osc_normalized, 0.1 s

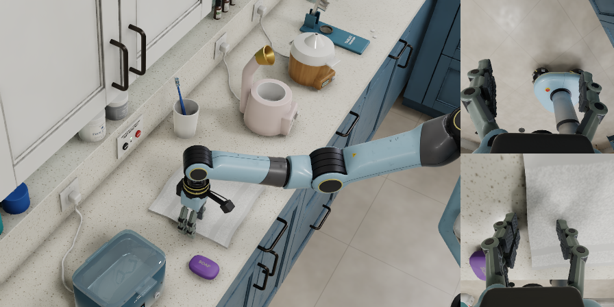R 632 -388 16, -1 1 -100, -69 -73 0, 53. L 616 241 -24, 0 0 -100, 0 -100 0, 104. Camera 965 681 1430, -25 -65 -71, -96 27 9

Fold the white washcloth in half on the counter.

[0.000, 0.000, 0.000, 0.000, 0.000, 0.000, -0.02, 0.000, 0.000, 0.000, 0.000, 0.000, 0.000, -1.00]
